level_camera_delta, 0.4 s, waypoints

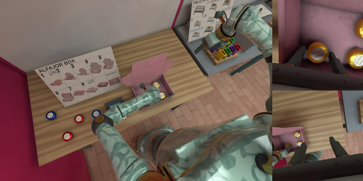R 359 495 425, -8 98 19, 92 0 39, 66. L 97 811 239, -5 99 13, 94 0 33, 66. Base. Camera 1636, 3 93 36, 100 -3 0

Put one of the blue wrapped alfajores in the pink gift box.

R500500500 L500479503500500500500 B500500500
